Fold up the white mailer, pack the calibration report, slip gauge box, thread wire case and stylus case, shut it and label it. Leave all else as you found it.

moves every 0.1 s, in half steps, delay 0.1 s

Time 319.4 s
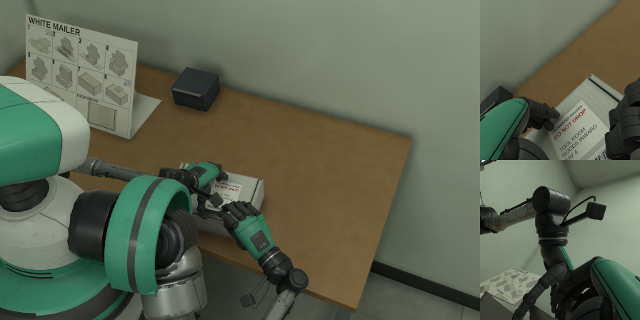C550 R479745411442538572477407529021t515529624i521565626m504565625r488565622l472567609e475724305 L469750433505599510452511413094t514510623i521394624m504409628r487393622l472397603e374714437

R471510515 L449494511492540506500t501503500m500484499e422484529
R466512518 L449494513492542508500m500483498
R464514517 L449498513492544508500t501502499m500488498
R464512517 L451498514492544508500t500501500
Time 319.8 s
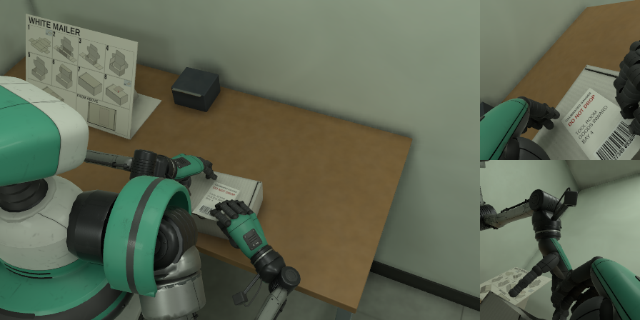C550 R474747414442538572476407529021t515529624i521565626m504565625r488565622l472567609e473725306 L458748435502600504429504429096t515511623i521394624m504399626r487393622l472397603e359710443

R467512516 L451498512492540508500t500501500
R478508511 L458504510492534506500
L469512508495526505500
L482524506497514503500
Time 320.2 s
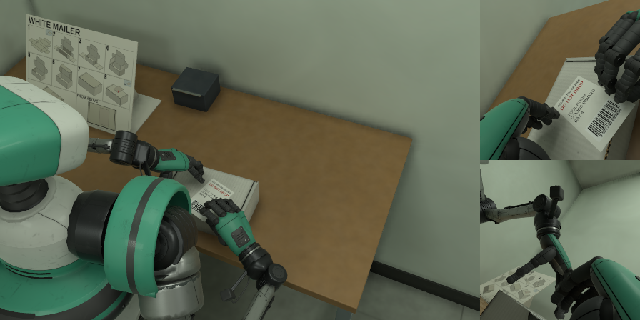C550 R467749417442538572476407529021t515529624i521565626m504565625r488565622l472567609e470727307 L448748438497600499412497453096t515512623i521394624m504394625r487393622l472397603e345706445

L493530502
L500522500
Lm500499501
L500516500497500503500
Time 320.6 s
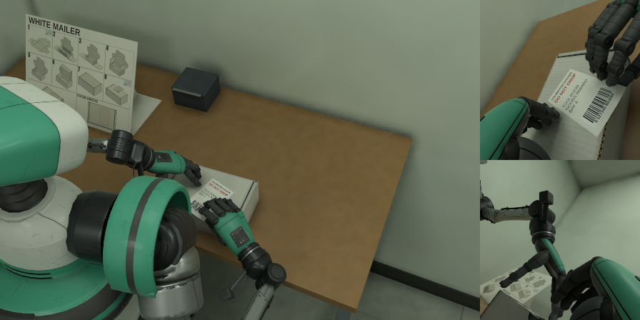C550 R467749417442538572476407529021t515529624i521565626m504565625r488565622l472567609e470727307 L446751438497600499409497459096t515512623i521394624m504394624r487393622l472397603e341706445

L500514500m500499502
hold
hold
Lm501498501
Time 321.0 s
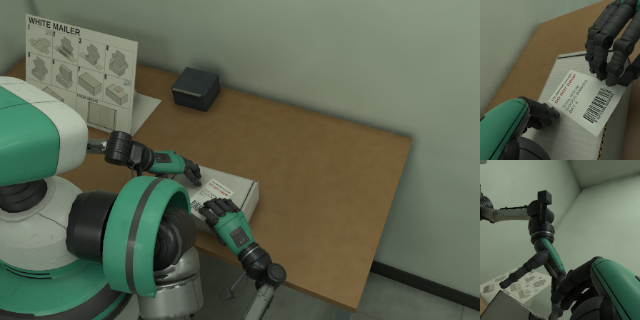C550 R467749417442538572476407529021t515529624i521565626m504565625r488565622l472567609e470727307 L446751438498600500409498459096t515512623i521394624m504395625r487393622l472397603e341706444

R504500501 Lm501497501
hold
R503502503
hold
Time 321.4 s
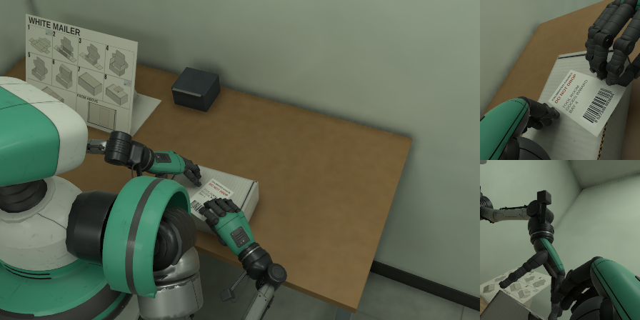C550 R467749417442538572476407529021t515529624i521565626m504565625r488565622l472567609e470727307 L446751438498600500409498459096t515512623i521394624m504395625r487393622l472397603e341706444

Lm501497501
R499502502500506500500 Lm501496501
R496506501500516500500
R491508502500524500500
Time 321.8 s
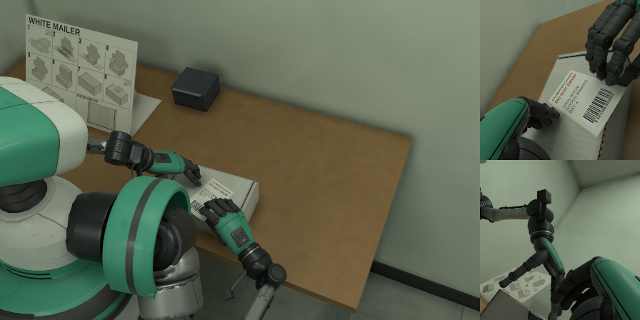C550 R467749417443538573477407530021t515529624i521565626m504565625r488565622l472567609e469727307 L446751438498600500409498459096t515512623i521394624m504395625r487393622l472397603e341706444

R484506506500524500500
R486502507500516500500 Lm501495500
R493500504500508500500
hold
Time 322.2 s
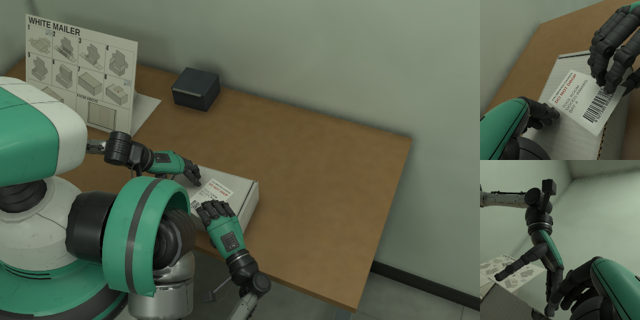C550 R465750418455538581481407533021t515529624i521565626m504565625r488565622l472567609e459726305 L446751438498600500409498459096t515512623i521394624m504394626r487393622l472397603e341706444

hold
Rt500504500i500494500m500495500r499495500l500494500
Lm502495500
Rt500504500i500494499m500495500r500494500l500494500
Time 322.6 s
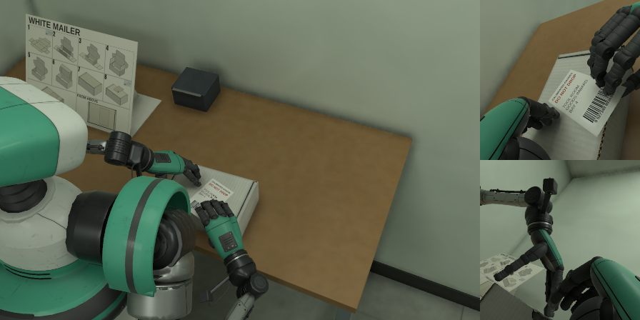C550 R464750418456538582482407533019t515530624i521563626m504564625r488564622l472566609e458726304 L446751438498600500409498459096t515512623i521394624m504394625r487393622l472397603e341706444

Rt500502500i500494499m500495500r500494500l500494500
Rt499499500i500495500m500495500r500494500l500494500
Ri500496500m500495500r500494500l500494500 Lm501495500
Ri500495500m500495500r500495500
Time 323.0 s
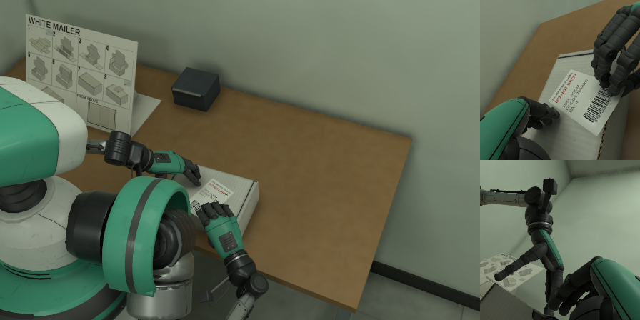C550 R464750418456538582482407533009t516532624i521555625m504557625r487556622l472557610e458726304 L446751438498600500409498459096t515512623i521394624m504394625r487393622l472397603e341706444

Rt500501500i500497500m500498500 Lm501494500
Rt500506499i500498499m500500499
Rt500511497i499496498m500499499
Rt501513497i499495498m500498499
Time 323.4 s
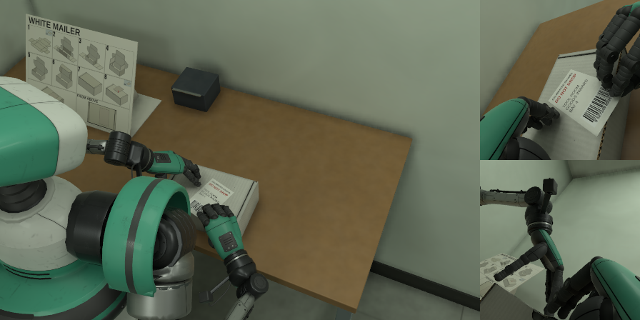C550 R464750418456538582482407533004t516533624i521551625m504553625r487551622l472553610e458726304 L446751438498600500409498459096t515512623i521394624m504394625r487393622l472397603e341706444

Rt500509498i500497499r501498499l500497500
Rt500505499i500499500l500496500
R501498502i500498500
Rt499506498r500498499
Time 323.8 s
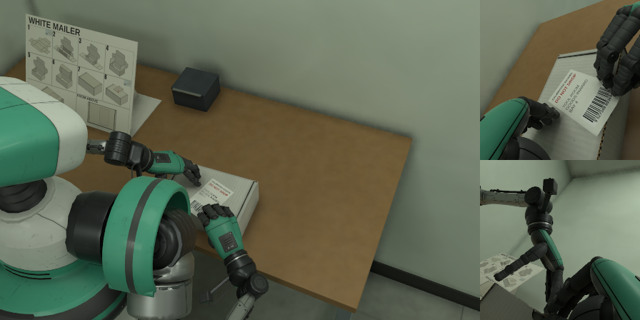C550 R464750418456538582482407533000t516537624i521549624m504552624r488551622l472551610e458726304 L446751438498600500409498459096t515512623i521394624m504394625r487393622l472397603e341706444

R501498502i500497499m500498500
Rl500499500
R503498503t500507498
R505494503499496502500
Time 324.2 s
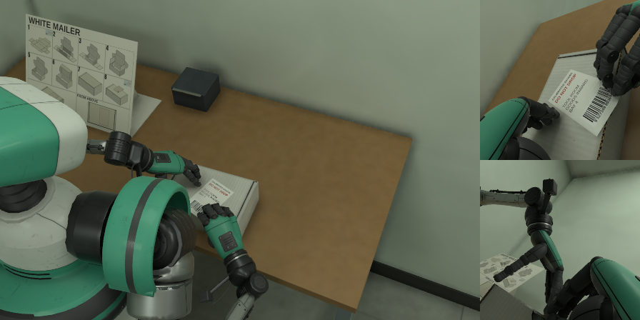C550 R464750418456538582482407533000t516536624i521548625m504551625r488551622l472549610e458725304 L446751438498600500409498459096t515512623i521394624m504394625r487393622l472397603e341706444

R509486505499490502500t500508498 Lm501494500
R516482509500486500500t500509497
R522486510500482500500t501511496i500497499m500498499r500499500 Lm500500501
R526490511500480500500t501512496e561510520 Lm500503501
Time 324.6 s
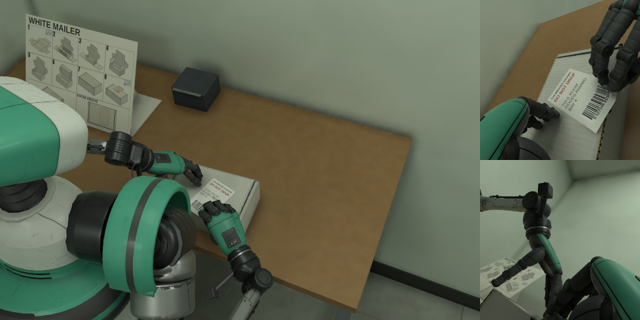C550 R466748419451538579480407532000t516536624i521548624m504551625r488550621l472549610e462726305 L446751438498600500409498459096t515512623i521394624m505387624r487393622l472397603e341706444

R526494513500480500500i499496498m500497498r500499500e562510525 Lm500506502
R522494510500484500500i499495498 Lm499509502
Lm499512503
Rr500499500 Lm500514503
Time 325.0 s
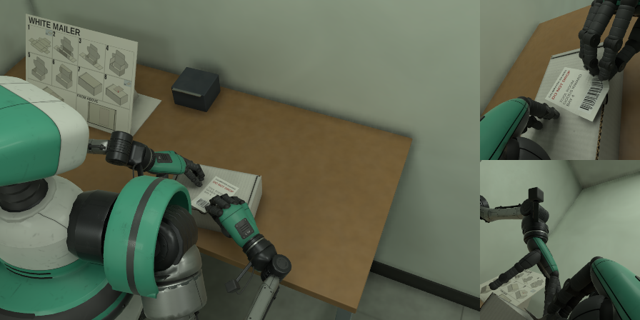C550 R470746421441538571476407529000t516537624i521549625m504551625r488549621l472549610e474728310 L447751439498600500409498460096t515512623i521394624m505383623r487393622l472397603e341706444

Ri499494498m500498500 Lm500516503
R500498500500500500500 Lm500518503
L494500498m499518503
L494480498m499519504e508482510
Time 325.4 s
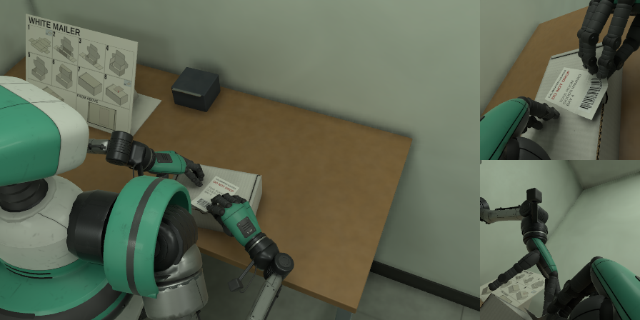C550 R470746421440538571476407529000t516537624i521549625m504550625r488548621l472549610e475728310 L447751439498600500408498460096t515512623i521394624m505386623r487393622l472397603e341706444

L482470499497496505500
L457474499497492503500m500500501
L451496497499492502500m500491499
Rt500511497i500493497r500499500 L469520498m500490498
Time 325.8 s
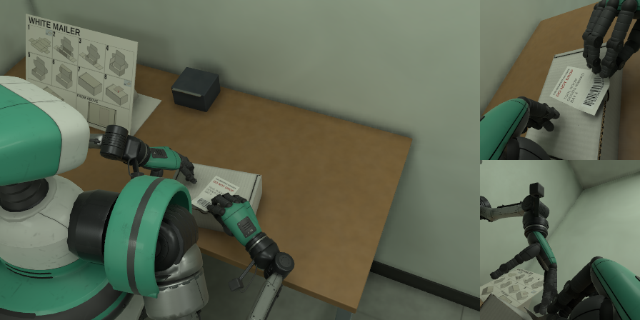C550 R471746421440538571476407529000t516537624i520549625m504550625r488548621l472549610e475728310 L442747438496600498410495457096t515512623i521394624m504404627r487393622l472397603e338703445

L490528497
L500516500
R503494505497500497500
R503482511490498491500
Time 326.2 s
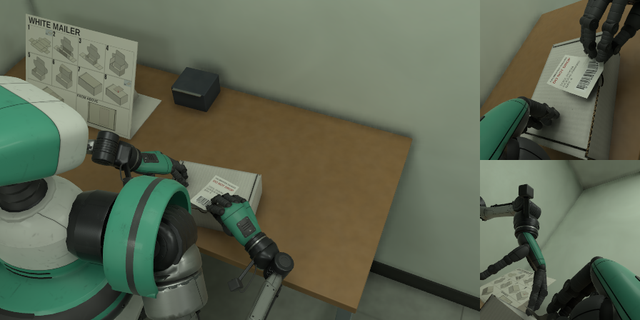C550 R470746421440538571475407529000t516538624i521549625m504550625r488547621l472549610e475728310 L438750438496600498411495456096t515512623i521394624m504395625r487393622l472397603e334705444

R504472516487496488500 Lm501499500
R506468518485496488500
R507468520485498488500i499492497m500497499r500499500
R507468520485498486500
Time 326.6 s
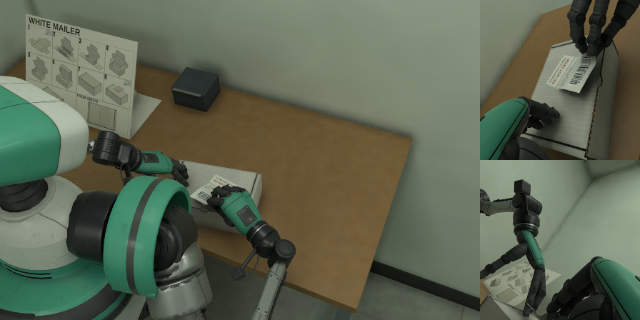C550 R472741424442550564467413538000t516538624i521549625m504550625r488547621l472549610e484725309 L438750438495600498411495456096t515512623i521394624m504394625r487393622l472397603e334705444

R507466520489496489500e554478506
R507464520490494491500
R507464519492494492500
R509464519492496492500
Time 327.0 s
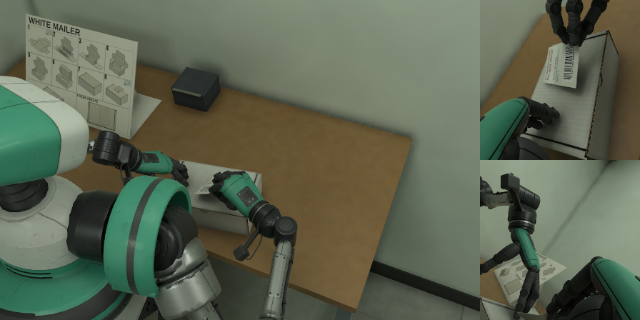C550 R473735427444559558459420543000t516538624i521549625m504550625r488546621l472549610e493721311 L438750438495600498411495456096t515512623i521394624m504394625r487393622l472397603e334705444

R510464517494496492500t500506498i499494498
R510464515495494495500 Lm499499501
R516468509497492497500m501498499
R523476498502492501500t500508498i499495498 L500502500
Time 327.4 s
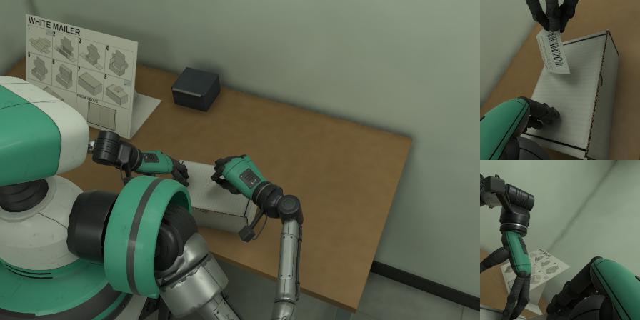C550 R475727431446565553453424545000t516537624i521548625m504550625r488546621l472549610e502718315 L438750438495600498411495456096t515512623i521394624m504394625r487393622l472397603e334705444

R522484494503494503500
R512492495
Lm500499499
hold
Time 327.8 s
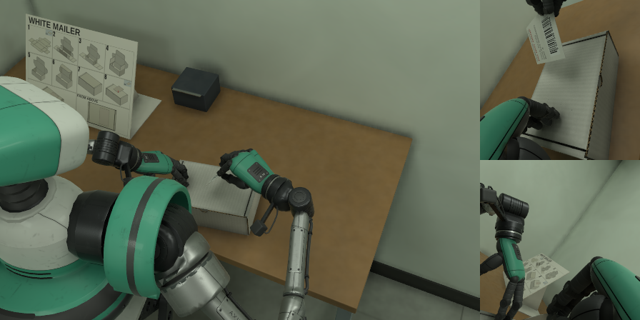C550 R479724430443564551452424543000t516538624i521549625m504550625r488546621l472549610e504717317 L438750438496600498410495456096t515512623i521394624m504394626r487393622l472397603e334705444

hold
hold
hold
hold
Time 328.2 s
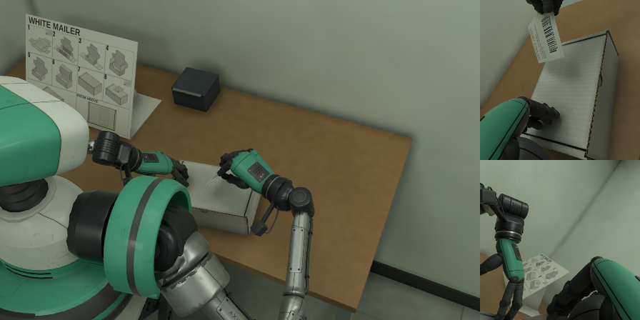C550 R479724430443564551452424543000t516538624i521549625m504550625r488546621l472549610e504717317 L438750438496600498410495456096t515512623i521394624m504393625r487393622l472397603e334705444

R498500499
hold
hold
hold
R501516498511492505500e491514510 L500508500
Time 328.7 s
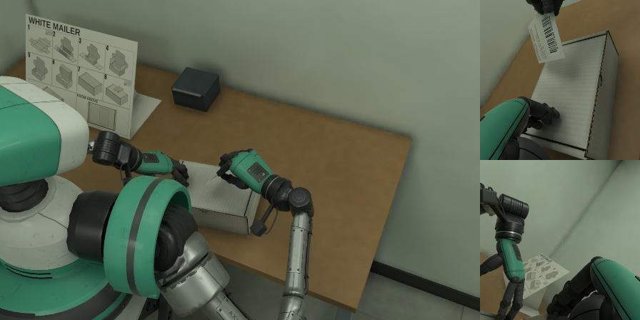C550 R478724430443564551452424543000t516538624i521549625m504550625r488546621l472549610e504717317 L438750438496600498410495456096t515512623i521394624m504393625r487393622l472397603e334705444

R499534496524484512500e480534522 L500512500
R497540495529482516500 L500512500
R499540496529482516500t501509497i499494497m500498498 Lm500499501
R499540498527482514500t501510496i499493497m500497498
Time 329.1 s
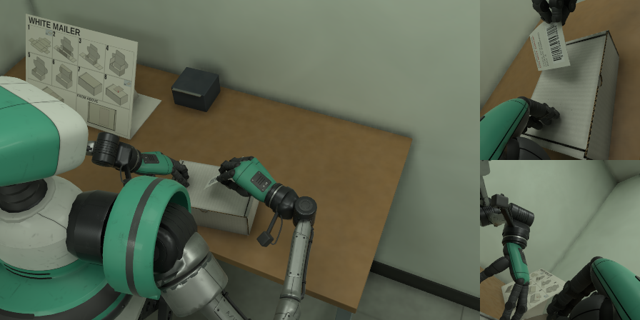C550 R478729429434553554455415527000t516538624i521549625m504550625r488546621l472549610e500723320 L438751438497600499410497456096t515512623i521394624m504394624r487393622l472397603e334705443

R499542498527482514500t501511496r500499500
R497538497524484512500t500508497
R498534499516488509500t500507498i500494498m500498499
R500528500504494501500r500501500 Lm500498501
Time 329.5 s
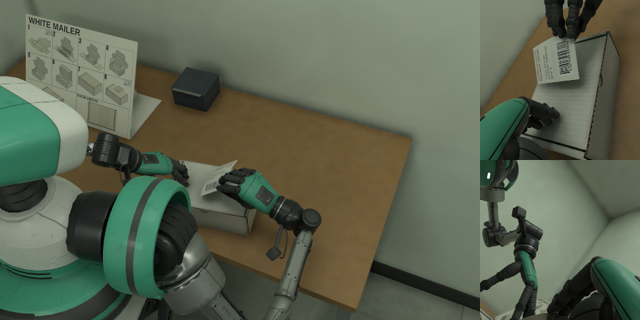C550 R477736428423534554462408504000t516538624i520549625m504550625r488546621l472549610e495731329 L438751438497600499410497456096t515512623i521394624m504394625r487393622l472397603e334705443

R502524501491500495500
R501518502480504489500e517482482
R501514502471508484500e526472472 Lm500497501
R503510503468510481500
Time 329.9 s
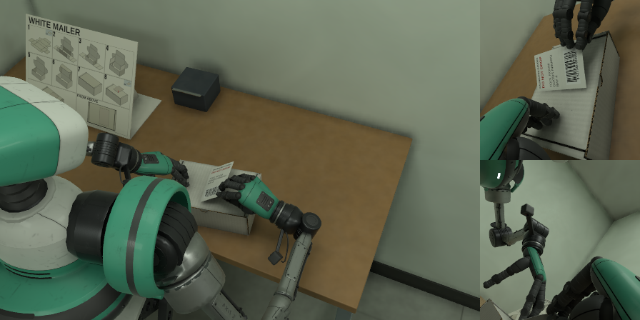C550 R477742428423538551460409507000t516537624i521548625m504550625r488546621l472549610e496731330 L438751438497600499410497456096t515512623i521394624m504394625r487393622l472397603e334705443

R503510503468508479500 L499512502
R501508504469506477500 L499512502
R501508504472506474500
R499506504476504473500
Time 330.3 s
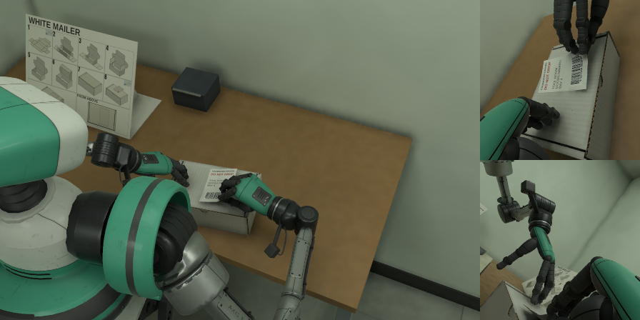C550 R477745428433560544448420530000t516537624i521548625m504550625r488546621l472549610e503724324 L438751438498600499410498456096t515512623i521394624m504395626r487393622l472397603e334705443

R499504504479500472500 Lm500496500
R499502504481498470500e545452504
R497504503481498470500
R497504505479498470500
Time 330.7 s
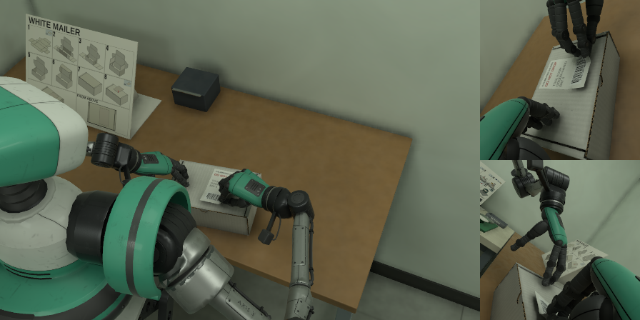C550 R477747428449579533433439542000t516537624i521548625m504550625r488546621l472549610e511715324 L438751438498600499410498456096t515512623i521394624m504394626r487393622l472397603e334705443

R497506505481498470500t501510497 Lm500496499
R498504506489500480500t501509497m500499500
Rt500510497
R501506502t500512496 Lm501496500
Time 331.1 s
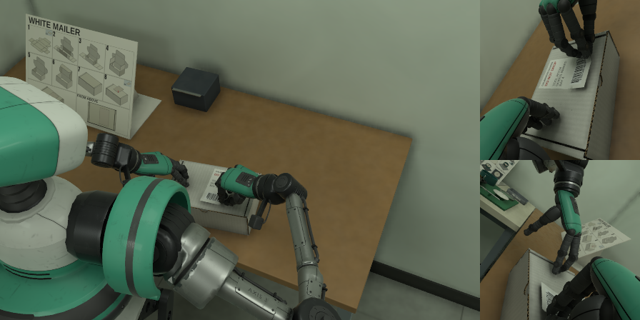C550 R477747428465591522422459548000t516536625i521548625m504549625r487547621l472549610e519706327 L438751438497600499410497456096t515512623i521394624m504394625r487393622l472397603e334705443

Rt500513495i499494497m500499499
Rt500510497i499495498
R501504502t500503499i500498499m500499500
R501502502t500499500i500501500m500500501r500501500l500501500 Lm500496501
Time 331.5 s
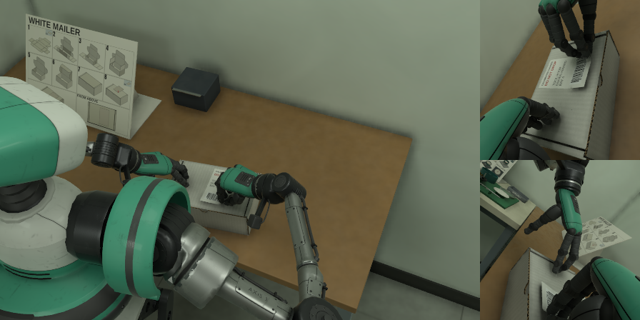C550 R477748428466591522422460548000t516536624i521548625m504550625r487547622l472549610e519705327 L438751438497600499411497455096t515512623i521394624m504394625r487393622l472397603e334705443

R501500502t500499500m500502500r500502500l500502500
R501498502t500498500i500502501m500503500r500503500l500503500
R504496501t500498500i500503501m500503500r500503500l500503500
R504498499t500494500i500507500m500507500r500507500l500507500
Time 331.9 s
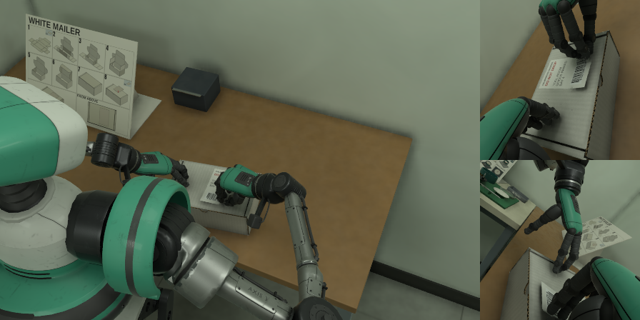C550 R477747428466591522422460548002t516534625i521550625m504551625r487549621l472551609e519705327 L438751438497600499410497455096t515512623i521394624m504394625r487393622l472397603e334705443

R506498493497500497500t499493499i500512500m500509500r500511500l500510500
R511498490495500495500t499493499i500509498l500507500
R516498488494500492500t499495500i500508500r500507500l500507500
R519500484492498490500t500494501i500505500
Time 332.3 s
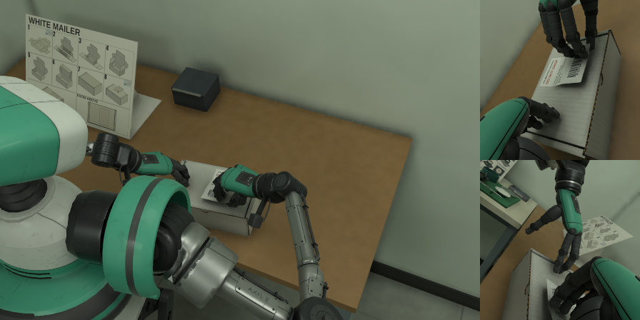C550 R478747427468592520422462549015t515530623i521560625m504560625r488559621l472560609e519704326 L438751438497600499410497456096t515512623i521394624m506389625r487393622l472397603e334705443

R519500482493498488500t500502500i500502500e508476492 Lm498502501
R519500484493500488500t500509499i500497499m500499500 Lm497503501
R511500490494500492500t500504500i500499500m500501500 Lm497504501
R504500499497500497500t500502500m500500501 Lm497505501
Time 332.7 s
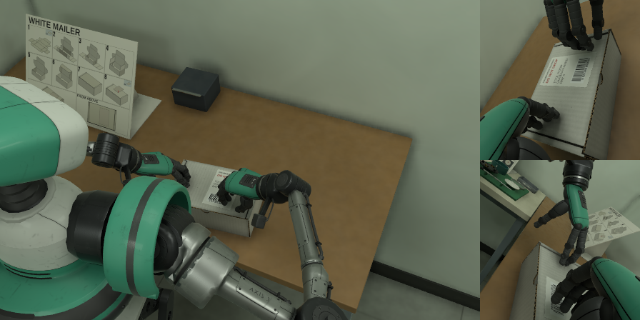C550 R482747423475596515419471550018t515529624i521563625m504561625r487563621l472564609e520700324 L439751438497600499410497456096t515512623i521394624m505389625r487393622l472397603e334705443

R501500502t500504499i500499500m500499500 L498510501497498505500m497506501
Rt500500501i500501500m500499500 Lm497507501
R503498503t500501500i500499500 L495506503m498508502
R521494506505498505500t500499500i500501500m500502500r500501500l500501500 L495492503m498509502
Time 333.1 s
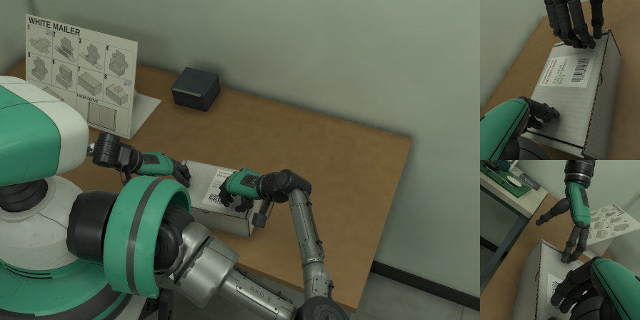C550 R483747423477596514418473551013t515533624i521562625m504560625r487563621l472564609e521700324 L439751438497600499410497456096t515512623i521394624m504389624r487393622l472397603e334705443

R541490511509496515500t500497500i500503500m500505500r500503500l500504500 L501480498m498509502
R548494513512492524500t500494500i500505500m500506500r500505500l500505500 L525480478497490503500m499504501
R548504515515490529500m500505500l500504500 L551488458497480505500m501497500
R548512515516490531500 L562496446497476505500m502496499
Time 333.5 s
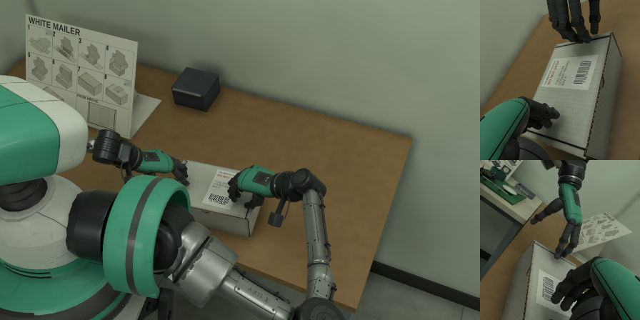C550 R489745425467593518420462546021t515529624i521565625m504565625r487566621l472568609e520703326 L440748436496600497412495453096t515512623i521394624m502398626r487393622l472397603e337705444

R544516514516490531500 L562498446498476506500e599516500
R532520511513492522500 L557500449499478504500e593512494
R519526507507496514500 L549502455499480504500m500499500
R507530504 L530512473
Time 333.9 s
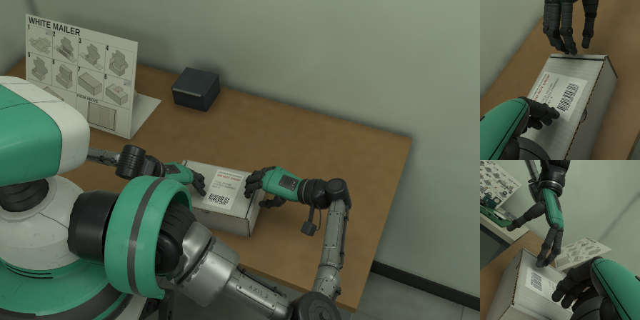C550 R498748428447581526427441535026t515527624i521567625m504567625r487568621l472569609e518711333 L453748425492600494421490439096t515512623i521394624m504394625r487393622l472397603e358709444

R500532500e497508510 L512522493500496500500
R498520499 L507516519
L510508540
L515508554
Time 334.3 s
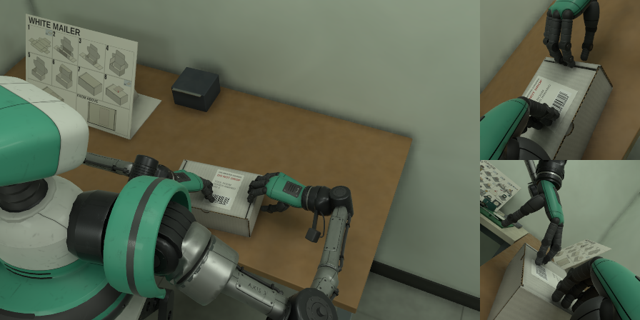C550 R498754428444579526429438534026t515527624i521567625m504568625r487568621l472569609e518713335 L458750422493600494425490435096t515512623i521394624m505397625r487393622l472397603e364710442

L516508556498500501500m499495500
L517508554
L517508554m499493500
Rm500499500 L517508554m498492500e507488506
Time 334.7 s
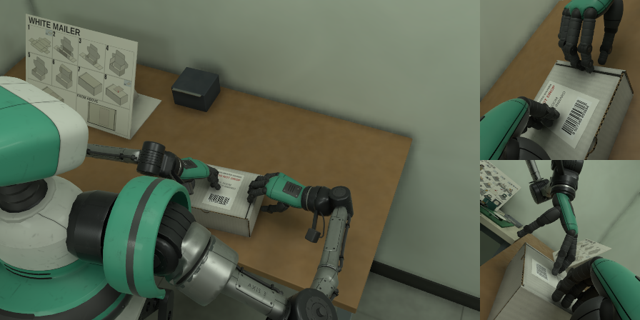C550 R498754428444579526429439534026t515527624i521567625m504568625r487568621l472569609e518713335 L461750433493600494425491435096t515512623i521394624m505398625r487393622l472397603e364709443

L518508548e511486507
L528508528m498492500
L538510506
L544510491m500492499
